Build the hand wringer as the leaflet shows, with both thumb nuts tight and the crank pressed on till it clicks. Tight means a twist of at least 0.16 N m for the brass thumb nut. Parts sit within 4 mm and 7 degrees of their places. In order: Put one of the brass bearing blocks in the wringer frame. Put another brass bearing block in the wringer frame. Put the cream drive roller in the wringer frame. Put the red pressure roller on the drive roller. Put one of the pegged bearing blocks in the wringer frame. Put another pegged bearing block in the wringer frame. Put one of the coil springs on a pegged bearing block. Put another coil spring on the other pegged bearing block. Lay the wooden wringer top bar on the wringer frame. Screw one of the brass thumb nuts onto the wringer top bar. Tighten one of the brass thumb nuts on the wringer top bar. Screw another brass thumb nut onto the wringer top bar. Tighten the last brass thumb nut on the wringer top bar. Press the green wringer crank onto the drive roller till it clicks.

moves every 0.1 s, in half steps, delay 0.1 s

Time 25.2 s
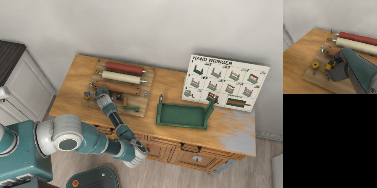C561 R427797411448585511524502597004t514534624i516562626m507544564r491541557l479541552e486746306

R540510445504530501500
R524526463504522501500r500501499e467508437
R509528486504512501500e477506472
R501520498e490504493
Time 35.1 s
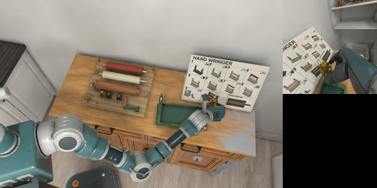C561 R588758378508569572599500489012t516527624i515565626m506545563r490543555l478542551e492739297

hold
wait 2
R496500499498500499500
R496504499
R496508499
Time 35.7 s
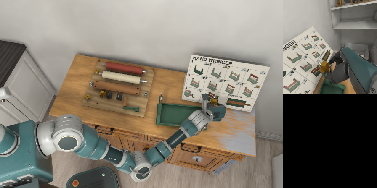C561 R588758378508569572599500489012t516527624i515565626m506545563r490543555l478542551e492739297

R496510499
R498514499
R498518499
R497528501
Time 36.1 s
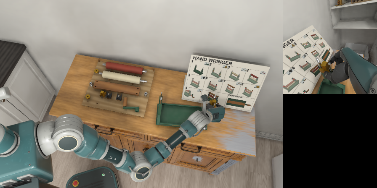C561 R589761377508569572599500489012t516527624i515565626m506545563r490543555l478542551e492740298

R496540501
R496560501e497506510
R496576499e498506512
R498584499
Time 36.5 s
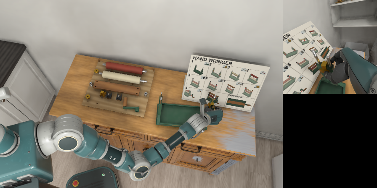C561 R588773377508569571599500489012t516527624i515565626m506545563r490543555l478542551e490741299

R498584499
R498574499
R498562499
R497546501
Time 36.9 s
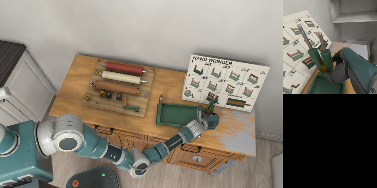C561 R589788377508569572599500489013t516527624i515565626m506545563r490543555l478542551e489743302

R498536499
R498522499
R498514499
hold
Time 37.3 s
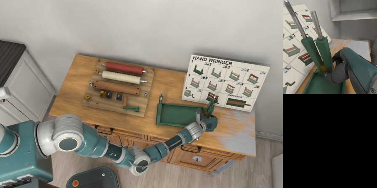C561 R589794377508569572599500489013t516527624i515565626m506545563r490543555l478542551e490742304

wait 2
R497498501t501516496i502483495
Rt499500500i500499500
Rt500499500i500501500
Rt501499500i501502500
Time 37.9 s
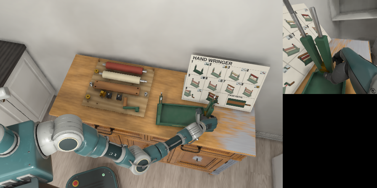C561 R589795378508569572599500489016t515524625i515566626m506545563r490543555l478542551e490742304

Rt501499500i500502500
Rt501499500i500503500
Rt501494499i500507499m500499504r500500503l500499503
Rt500495499m500500506r500499504
Rt500498500i500504500m500500506r500498507l501498506
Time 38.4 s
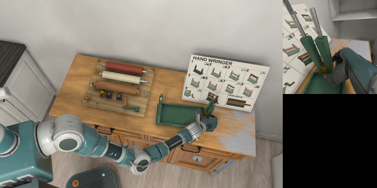C561 R589795378508569572599500489022t516520624i515571625m506544565r490542557l478541552e490742304

R494500500t499501500m500500506r500500504l500499503
Rm500499505r500500504l501498503
R494498500r500500502l501499503
Ri500499500r500500502
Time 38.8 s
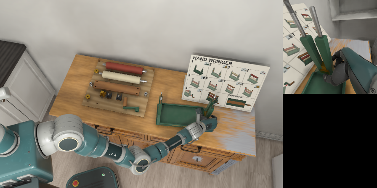C561 R589795378508569571599500489024t515520624i515574626m506544573r490541563l478539557e490743304

Rm500500501r500500502
Rl500500501
R496490486r500499501
R493476462r500499501
R488460436
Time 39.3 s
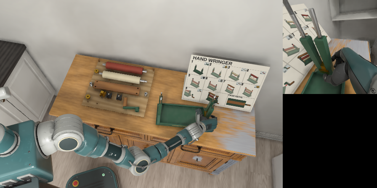C561 R588793375508570571599500489023t515520624i515573626m506544574r490540566l479539559e489743301

R484446417498496499500
R476434415499490496500
R463426424500484494500
R447422440498482493500
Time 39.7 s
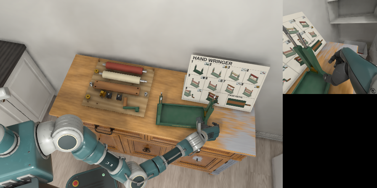C561 R584781358506570571600497494023t515520624i515573626m506544574r490540566l479539559e485740282

R433418458498480493500
R420420475499480491500
R411424489499478491500e467470429
R403432502496478492500
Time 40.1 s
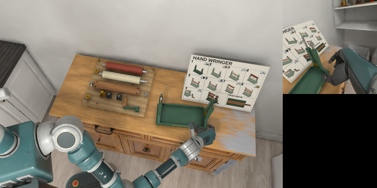C561 R570765351501571570599491507023t515520624i515573626m506544574r490540566l479539559e477735266

R400438513496476492500
R395448520496476492500
R393456528496476492500
R391466533495476494500
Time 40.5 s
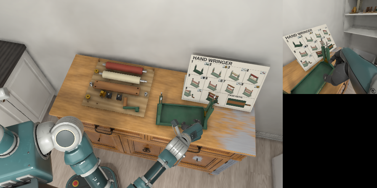C561 R550754354495574568597486522023t515520624i515573626m506544574r490540566l479539559e470731257

R390472539495474494500
R390482544494474494500
R392490546494472494500
R392498551494472494500
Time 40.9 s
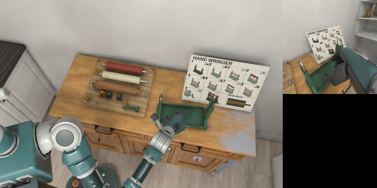C561 R528750362487577563590483539023t515520624i515573626m506544574r490540566l479539559e466731254

R394504551493472496500
R396512554491472495500
R397518556491472495500
R398524559491470495500
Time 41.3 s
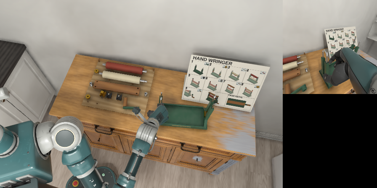C561 R507753372479581555581483556023t515520624i515573626m506544574r490540566l479539559e466734256

R401526562491470495500
R405532563490470497500
R407536563492470498500
R409542564492468500500
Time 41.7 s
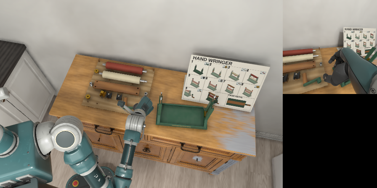C561 R488759384471584545567485573023t515520624i515573626m506544574r490540566l479539559e469739264

R411544565490468499500
R415546566489466501500
R417548566491466501500
R419550567491466501500
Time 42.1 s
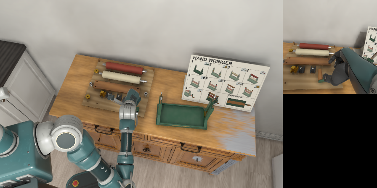C561 R471768397462587531548490587023t515520624i515573626m506544574r490540566l479539559e477744278

R419552567492466504500
R420554569492464506500
R424556571494464506500
R428554570496464507500
